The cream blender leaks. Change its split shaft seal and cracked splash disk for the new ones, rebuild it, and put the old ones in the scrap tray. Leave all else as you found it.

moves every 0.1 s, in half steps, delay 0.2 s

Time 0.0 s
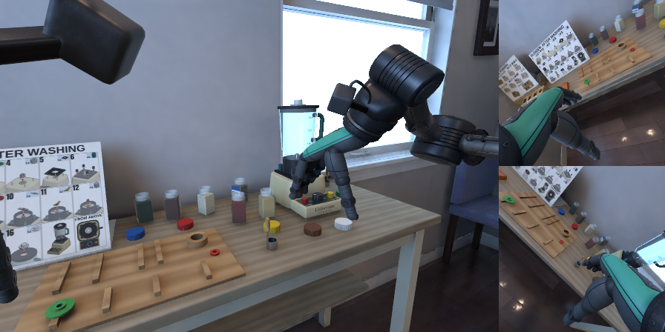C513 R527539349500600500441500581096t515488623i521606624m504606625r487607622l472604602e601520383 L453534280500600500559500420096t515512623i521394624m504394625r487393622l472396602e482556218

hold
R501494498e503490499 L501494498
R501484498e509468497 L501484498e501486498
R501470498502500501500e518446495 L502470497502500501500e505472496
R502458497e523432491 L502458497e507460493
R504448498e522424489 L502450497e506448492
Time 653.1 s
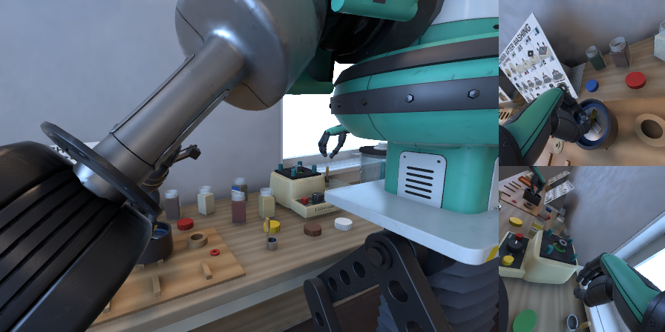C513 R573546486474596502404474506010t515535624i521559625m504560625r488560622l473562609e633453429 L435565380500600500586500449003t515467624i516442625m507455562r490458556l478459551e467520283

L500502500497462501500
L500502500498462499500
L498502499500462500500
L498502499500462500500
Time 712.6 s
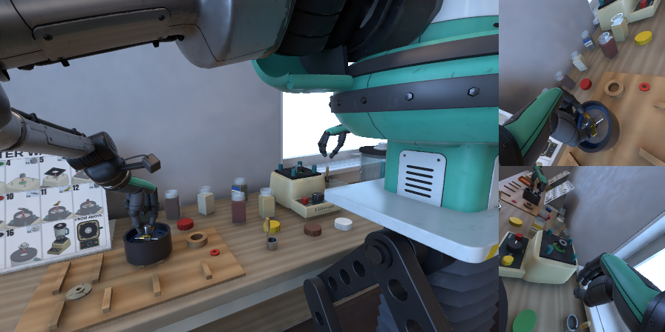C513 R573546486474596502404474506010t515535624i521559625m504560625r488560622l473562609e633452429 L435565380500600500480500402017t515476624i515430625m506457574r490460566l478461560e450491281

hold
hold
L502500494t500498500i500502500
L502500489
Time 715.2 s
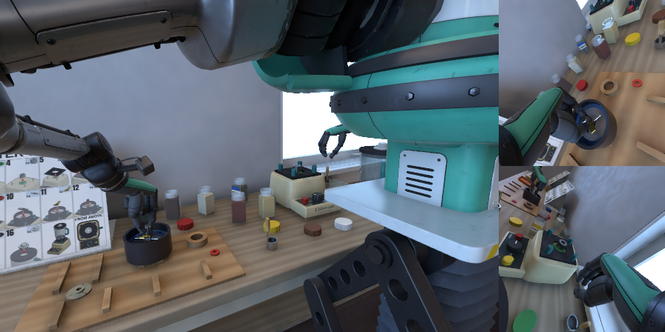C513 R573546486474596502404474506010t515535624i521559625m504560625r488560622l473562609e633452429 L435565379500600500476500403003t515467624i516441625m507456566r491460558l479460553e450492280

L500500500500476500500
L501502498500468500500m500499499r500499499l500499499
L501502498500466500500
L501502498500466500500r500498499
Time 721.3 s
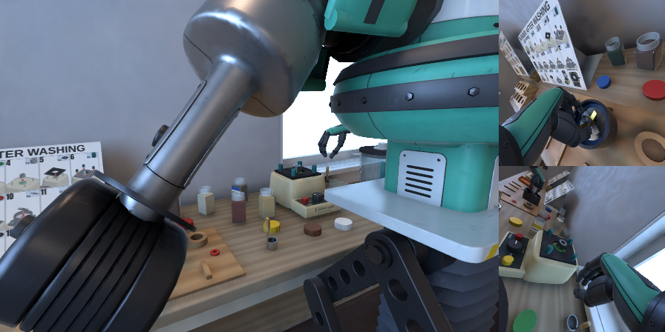C513 R573546486474596502404474506010t515535624i521559625m504560625r488560622l473562609e633452429 L435564379500600499594500466017t515476624i515430625m506456574r490460566l479461559e469523286

L500500500500538500500
L500498500500538500500
L501500498500538500500
L498500499500540500500
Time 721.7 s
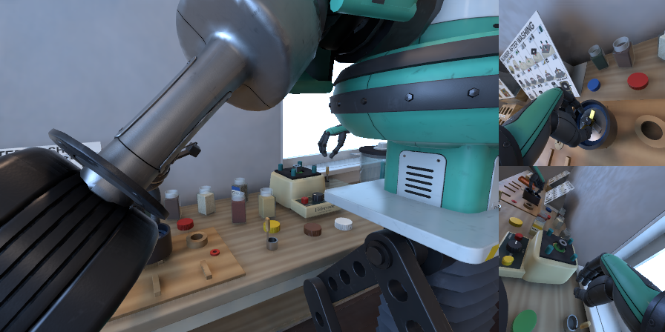C513 R573546486474596502404474506010t515535624i521559625m504560625r488560622l473562609e633452429 L435564380500600500581500442017t515476624i515430625m506456574r490460566l479461559e467517280

L498500499500540500500
L498500499501540498500
L501498498501540498500
L501498498500538500500
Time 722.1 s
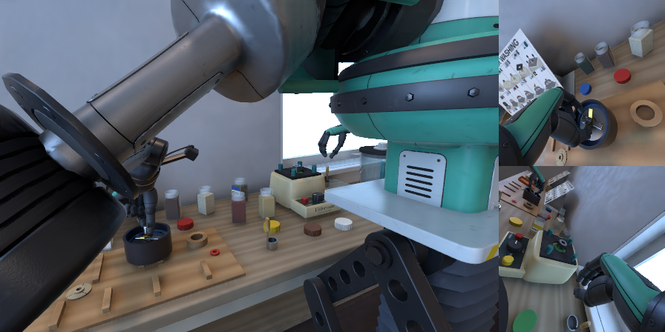C513 R573546486474596502404474506010t515535624i521559625m504560625r488560622l473562609e633453429 L435564379500600500562500421017t515476624i515430625m506456574r490460566l479461559e464510276

L500498500500538500500e477458494
L500500500500540500500e475456497
L500500500501540498500e476458500
L500502500501540498500e476464503
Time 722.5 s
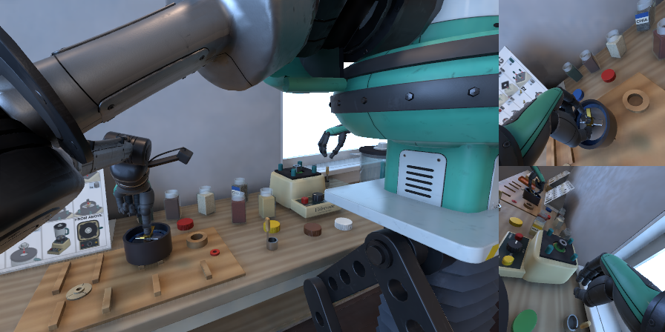C513 R573546486474596502404474506010t515535624i521559625m504560625r488560622l473562609e633452429 L436564379500600499534500406017t515476624i515430625m506456574r490460566l479461559e459502275

L500498500500538500500
L498498499500538500500
L500500500500540500500
L500502500500540500500
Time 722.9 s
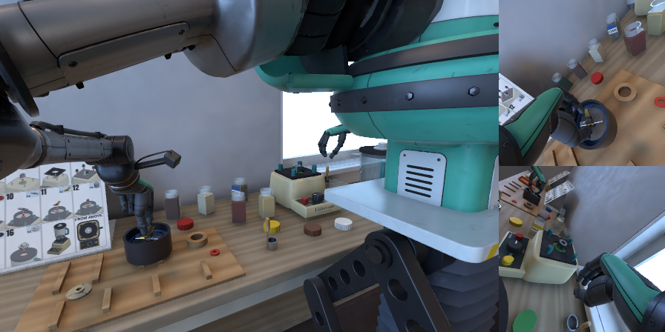C513 R573546486474596502404474506010t515535624i521559625m504560625r488560622l473562609e633452429 L435564379500600500511500401017t515476624i515430625m506456574r490460566l479461559e455495276

L500504500500538500500
L498502499501536498500
L500500500501528498500
L500500500500518500500
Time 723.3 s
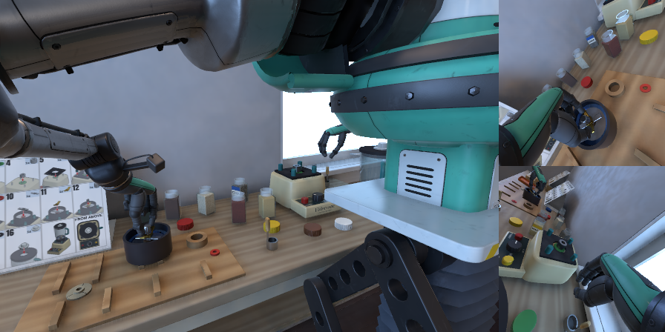C513 R573546486474596502404474506010t515535624i521559625m504560625r488560622l473562609e633452429 L435564379500600500484500401017t515476624i515430625m506456574r490460566l479461559e452493279

L500500500
hold
L501500498500500500500
hold
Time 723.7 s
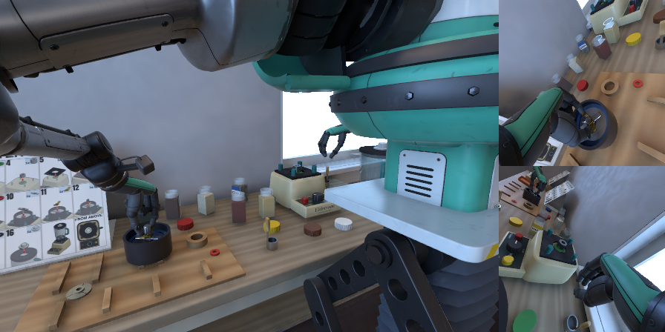C513 R573546486474596502404474506010t515535624i521559625m504560625r488560622l473562609e633452429 L435565379500600500476500403017t515476624i515430625m506456574r490460566l479461559e451492280

hold
Lt500496500i500503500
L502500501
Li500503500
Lt500497500i500503500
Li500503500
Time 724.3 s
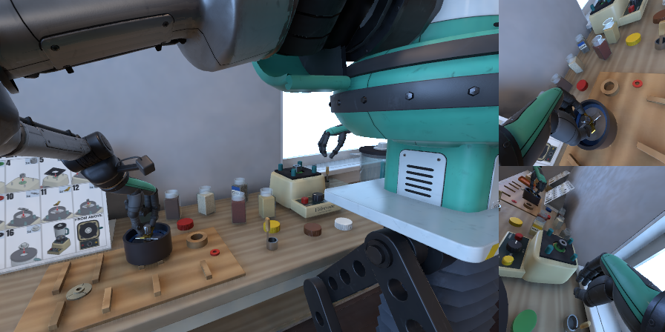C513 R573546486474596502404474506010t515535624i521559625m504560625r488560622l473562609e633452429 L435565379500600500476500403011t515471624i516434625m506456574r490460566l479461559e451492280

Lt500497500i500504500
Lt500497500i500504500
Li500504500
Lt500497500i500504500
Li500504500
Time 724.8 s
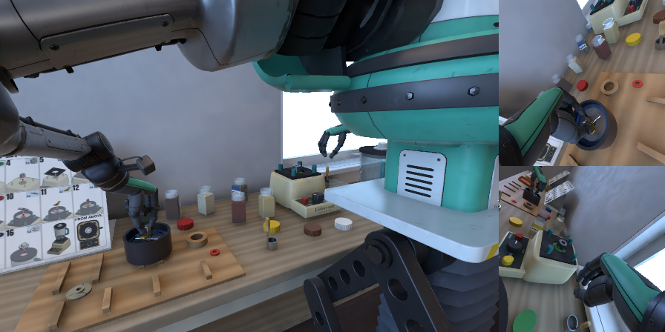C513 R573546486474596502404474506010t515535624i521559625m504560625r488560622l473562609e633452429 L435565379500600500476500403006t515468624i516439625m506456574r490460566l479461559e451492280

Lt500499499i500502499
L500502500t500494498i501507497m500500498r500500498l500499499
Lt501488496i502512495m500500497r500500497l501500497
L500502500t501487496m500500497r500500497l501500497
Li502510497m500500497r500500497l501500497
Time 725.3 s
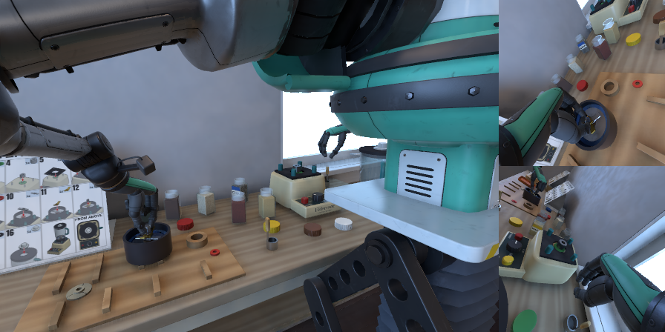C513 R573546486474596502404474506010t515535624i521559625m504560625r488560622l473562609e633452429 L435565379500600500476500403004t515468624i516441625m506456573r490460565l479461559e451492280

L500502500m500500497r500500497
Lm500500497r500500497l500500498
Li501511496m500500497r500500497l500500498
hold
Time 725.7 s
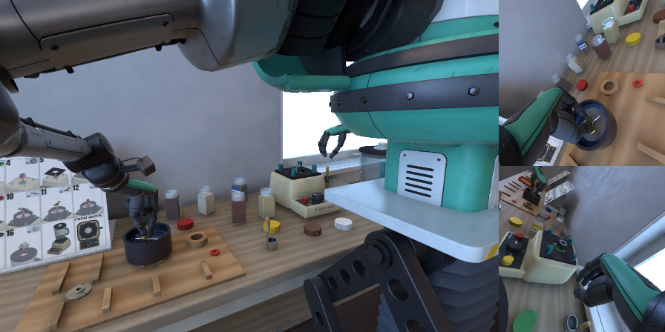C513 R573546486474596502404474506010t515535624i521559625m504560625r488560622l473562609e633452429 L435565379500600500476500403003t515467623i516441625m506456569r490460561l479461555e451492280

Lm500500497r500499497l500499498
hold
Lm500500497
L500502500500498500500m500499498r499499499l500499499
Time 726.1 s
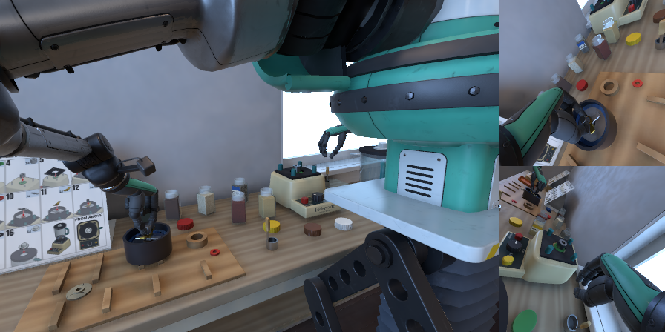C513 R573546486474596502404474506010t515535624i521559625m504560625r488560622l473562609e633452429 L435565379500600500476500403003t515467623i516441625m506456566r491459558l479460552e451492280

L500502500500494500500
L500502500500486500500
L501502498500476500500m500500499r500498499l500499499
L501500498500470500500
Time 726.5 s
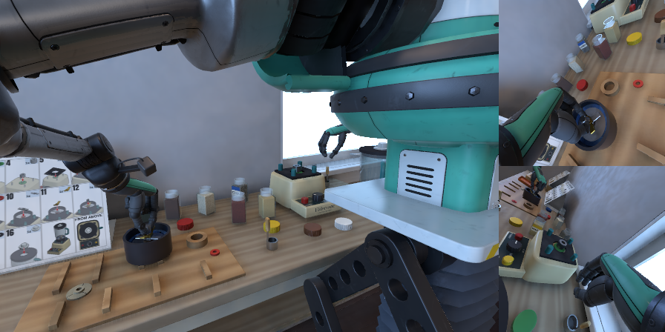C513 R573546486474596502404474506010t515535624i521559625m504560625r488560622l473562609e633452429 L435565379500600500479500402004t515467623i516441624m507455563r490459557l479459551e451493280

L501500498500466500500
L500502500500466500500
L500502500500466500500
L500502500500464500500
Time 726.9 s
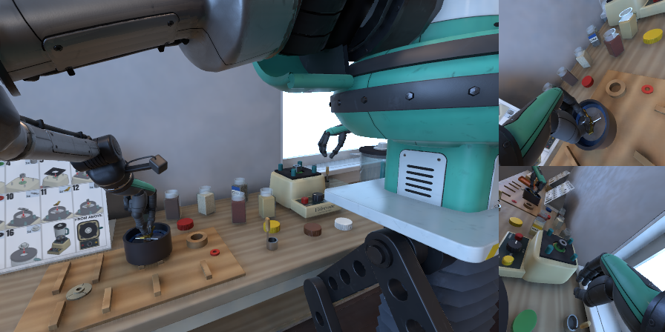C513 R573546486474596502404474506010t515535624i521559625m504560625r488560622l473562609e633452429 L435565379500600500500500400003t515467623i516441624m507455562r490457556l478458550e454494277

L501500498500464500500
L501500498500464500500
L500502500500466500500
L500502500500466500500
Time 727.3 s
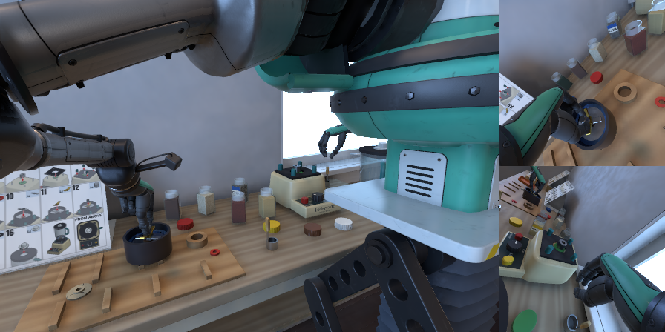C513 R573546486474596502404474506010t515535624i521559625m504560625r488560622l473562609e633452429 L436565379500600500525500403003t515466623i516441625m507455562r490457556l478458550e457499275

L500502500500466500500
L500502500500464500500
L500500500500466500500
L500502500499466502500
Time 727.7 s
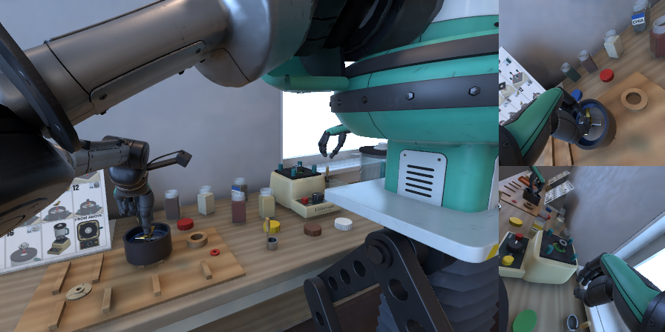C513 R573546486474596502404474506010t515535624i521559625m504560625r488560622l473562609e633452429 L436565379501600500547500412003t515466623i516441624m507455562r490457556l478458550e462505275

L500502500499466502500
L501500498500464500500
L501502498500464500500
L500502500500466500500
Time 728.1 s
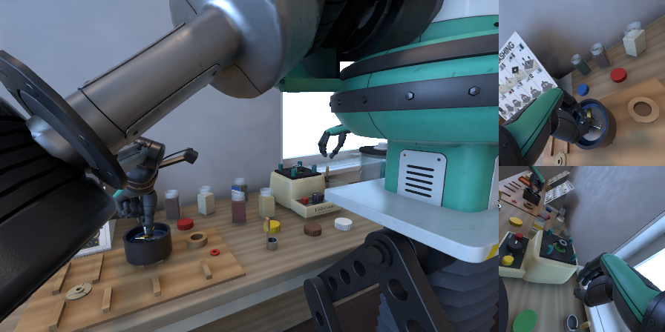C513 R573546486474596502404474506010t515535624i521559625m504560625r488560622l473562609e633452429 L436565379500600500567500426003t515466623i516441624m507455562r490457556l478458550e465512277

L500502500498466499500
L500502500498466499500
L500500500499466502500
L500502500500466500500
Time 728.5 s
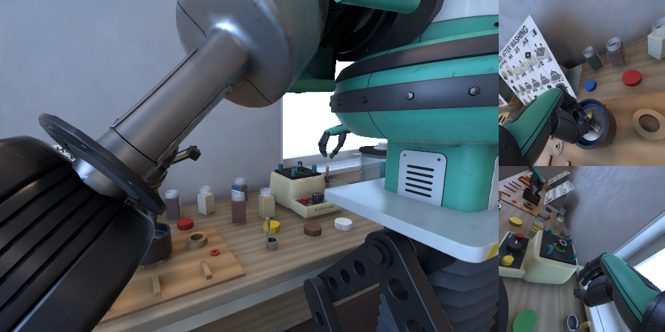C513 R573546486474596502404474506010t515535624i521559625m504560625r488560622l473562609e633452429 L436565379501600500583500445003t515466623i516441624m507455562r490457556l478458550e468519281

L500502500500466500500
L501502498498466499500
L501502498498466499500t503488497
L500502500500464500500
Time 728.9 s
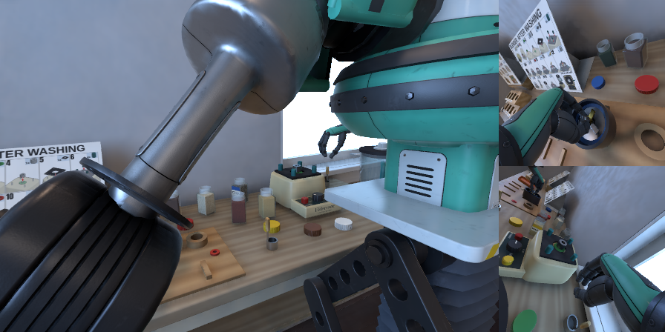C513 R573546486474596502404474506010t515535624i521559625m504560625r488560622l473562609e633452429 L436565379500600501594500466003t515466623i516441624m507455562r490457556l478458550e471524286

L500502500500464500500
L500502500498466499500
L500502500498466499500
L500502500499466502500
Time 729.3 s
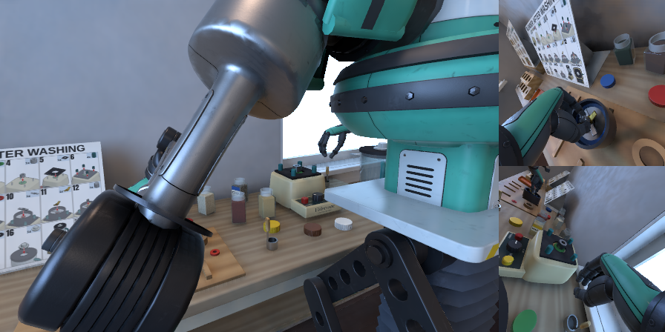C513 R573546486474596502404474506010t515535624i521559625m504560625r488560622l473562609e633452429 L436565379500600501600500494003t517466624i516441624m507455562r490457556l478458550e473530293

L500500500499468502500t500489496
L500502500500472500500
L500502500498480499500
L500500500498488499500
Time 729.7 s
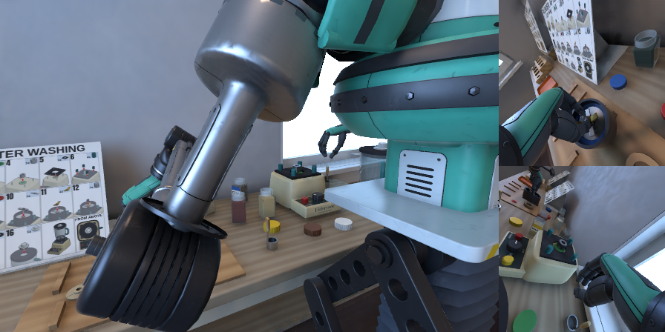C513 R573546486474596502404474506010t515535624i521559625m504560625r488560622l473562609e633452429 L436565379500600500599500514003t517466624i516441624m507455562r490457556l478458550e476533300

hold
L500502500
hold
hold
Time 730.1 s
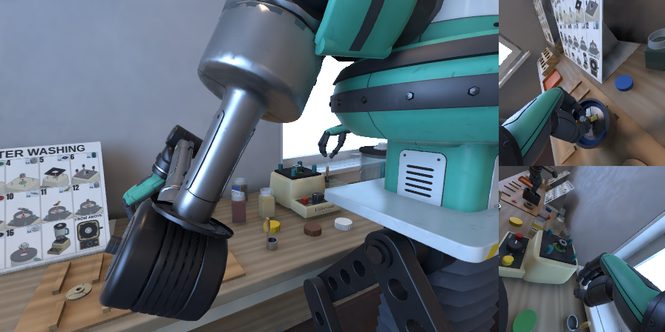C513 R573546486474596502404474506010t515535624i521559625m504560625r488560622l473562609e633452429 L435565379500600500598500522003t516466623i516441624m507455562r490457556l478458550e476534302

L500498500
hold
L500496500
L500492500
L500490500
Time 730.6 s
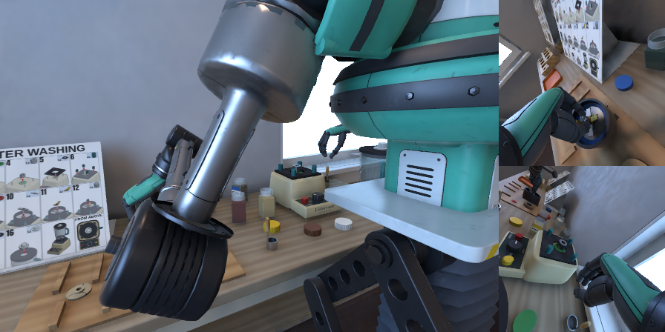C513 R573546486474596502404474506010t515535624i521559625m504560625r488560622l473562609e633452429 L436565380500600500598500521003t516466623i516441624m507455562r490457556l478458550e476534302

L500492500
hold
hold
hold
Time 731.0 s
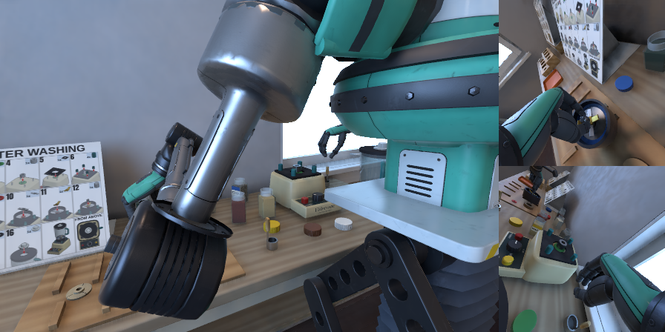C513 R573546486474596502404474506010t515535624i521559625m504560625r488560622l473562609e633452429 L436564380500600500598500521003t516466623i516441624m507455562r490457556l478458550e476534302

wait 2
L500494500
L499488497
L499482487502504501500
L497480476500508500500
L496488461500510500500
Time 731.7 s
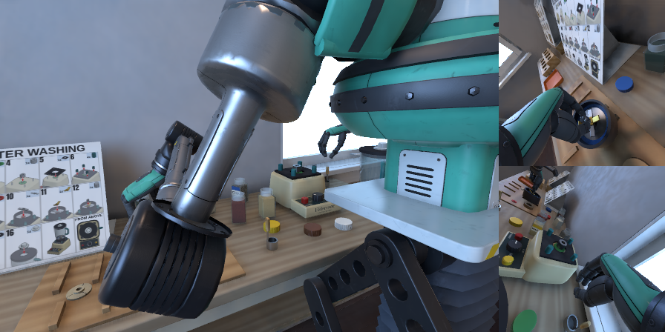C513 R573546486474596502404474506010t515535624i521559625m504560625r488560622l473562609e633452429 L435562379500600500598500521003t516466623i516441624m507455562r490457556l478458550e475534302

L494498452500512500500
L496504446500514500500
L497506444500514500500
L496512446500510500500t499489497
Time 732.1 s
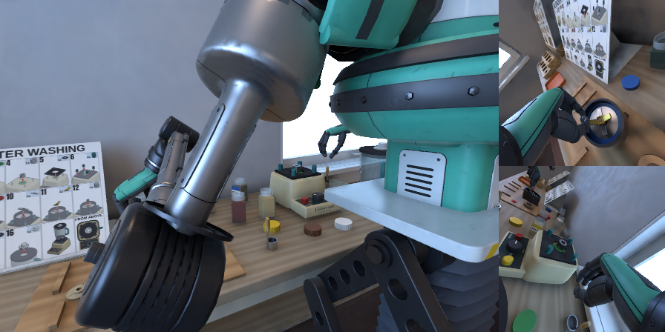C513 R573546486474596502404474506010t515535624i521559625m504560625r488560622l473562609e633452429 L435561371500600500599500513003t516466623i516441624m507455562r490457556l478458550e477531291

L498520450e521478444
L497528454
L497532459
L496540471
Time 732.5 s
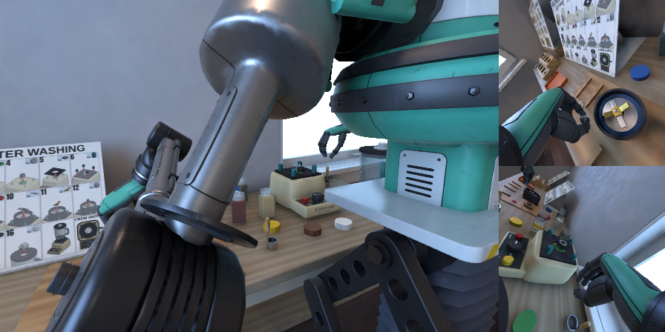C513 R573546486474596502404474506010t515535624i521559625m504560625r488560622l473562609e633453429 L434564361500600500600500508003t515466624i516441624m507455562r490457556l478458550e482526279

L500546483
L500548493
L499544497
L497532501t502488496
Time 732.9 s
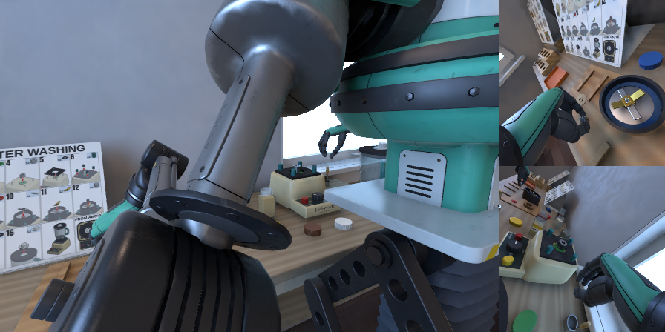C513 R573546486474596502404474506010t515535624i521559625m504560625r488560622l473562609e633452429 L434572355500600500600500508003t515466624i516441624m507455562r490457556l478458550e486526275

L499518502
hold
L500502500
hold
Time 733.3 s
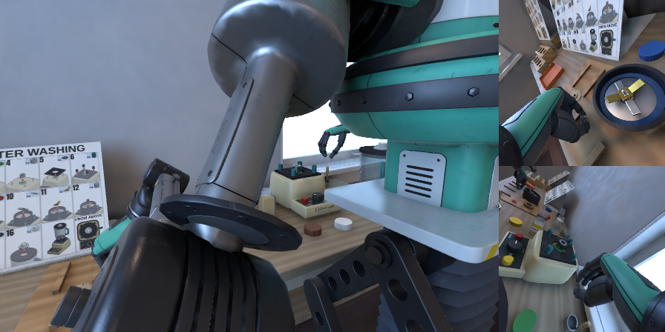C513 R573546486474596502404474506010t515535624i521559625m504560625r488560622l473562609e633452429 L433578355500600500600500508003t515466624i516441624m507455562r490457556l478458550e487526276

hold
L500498500500502500500
hold
hold
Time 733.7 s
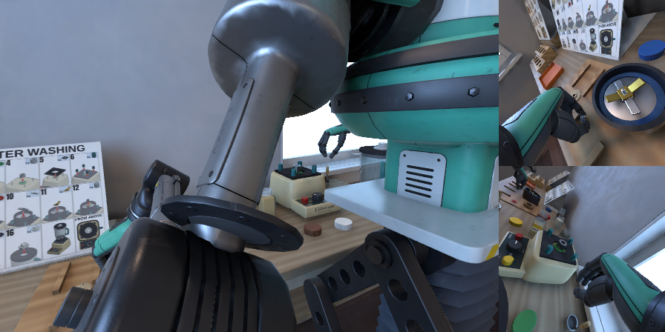C513 R573546486474596502404474506010t515535624i521559625m504560625r488560622l473562609e633452429 L433578355500600500600500507003t515466624i516441624m507455562r490457556l478458550e487526276

L500500500
L500502500
L500504500
L500506500
hold
L501504498e496496499
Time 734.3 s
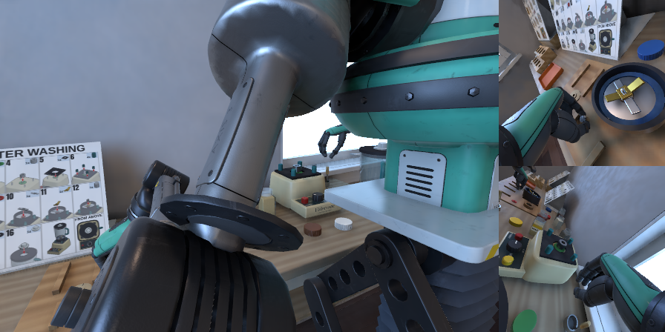C513 R573546486474596502404474506010t515535624i521559625m504560625r488560622l473562609e633452429 L433579355500600500600500507003t515466624i516441624m507455562r490457556l478458550e487526276

hold
L498504499
L498504499
L500504500
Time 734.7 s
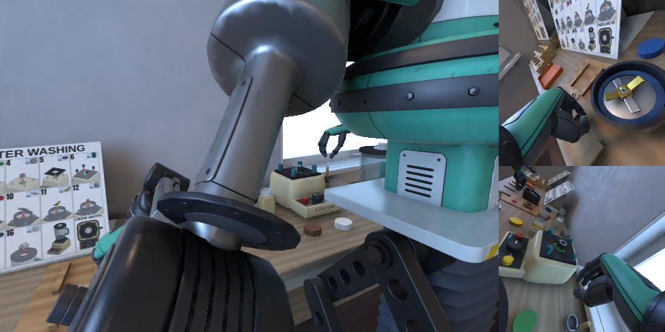C513 R573546486474596502404474506010t515535624i521559625m504560625r488560622l473562609e633452429 L433580355500600500600500507003t515466624i516441624m507455562r490457556l478458550e487526276

L500504500
L500504500
L500504500
L500504500
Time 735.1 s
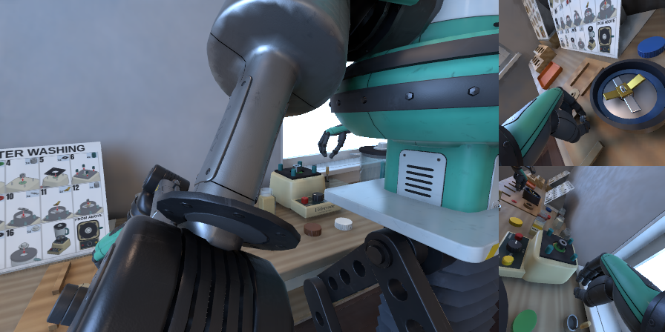C513 R573546486474596502404474506010t515535624i521559625m504560625r488560622l473562609e633452429 L433581355500600500600500507003t515466624i516441624m507455562r490457556l478458550e487526276

L500500500
hold
hold
hold
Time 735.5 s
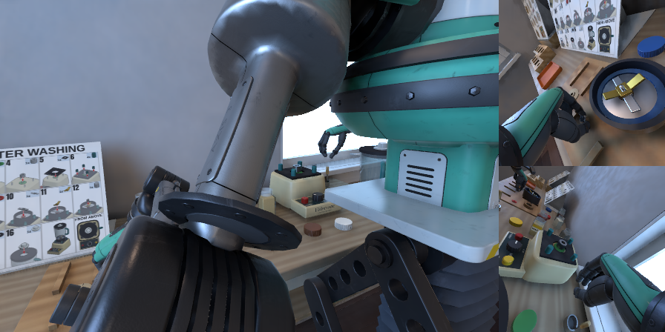C513 R573546486474596502404474506010t515535624i521559625m504560625r488560622l473562609e633452429 L433581355500600500600500507003t515466623i516441624m507455562r490457556l478458550e487526276

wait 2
Lt501490496i501509497
Lt501495499i501504499
Lt500501500i500499500
hold
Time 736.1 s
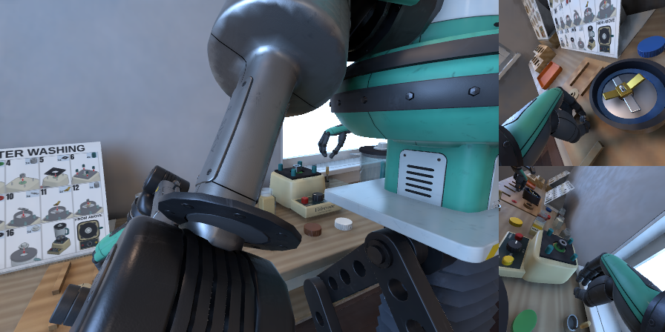C513 R573546486474596502404474506010t515535624i521559625m504560625r488560622l473562609e633452429 L433581355500600500600500507003t515466623i516441625m507455562r490457556l478458550e487526276

Lt500501500i500499500
Lt500502500i500498500
Lt500504500i500496500
hold
Lm500500501r500501501l500500501
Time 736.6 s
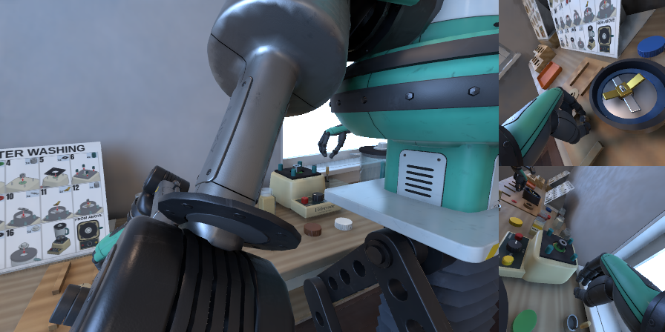C513 R573546486474596502404474506010t515535624i521559625m504560625r488560622l473562609e633452429 L433581355500600500600500507007t515469624i516438625m507455562r490457556l478458550e487526276

hold
Lr500500501
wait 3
L500494500t500501500m500501502r500501501l500501501
L500486500i499498500m500501505r500502504l501502503
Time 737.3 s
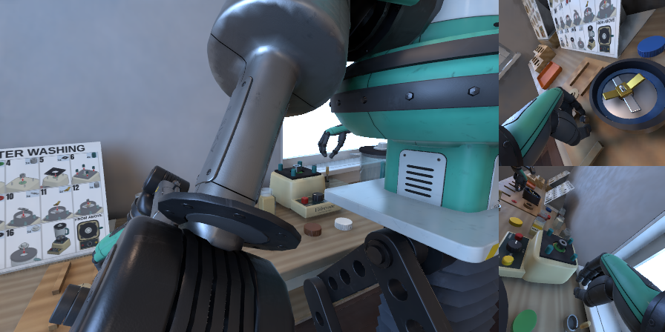C513 R573546486474596502404474506010t515535624i521559625m504560625r488560622l473562609e633452429 L433581355500600500600500507012t515472624i516435625m507455563r490457557l478458551e487526276

L500472500t500502501m500500506r500501504l501502505
L501460503m500502505
L501450506i500499501m500502504r500500502l500500503
L502446511m500501504r500500502l500500502
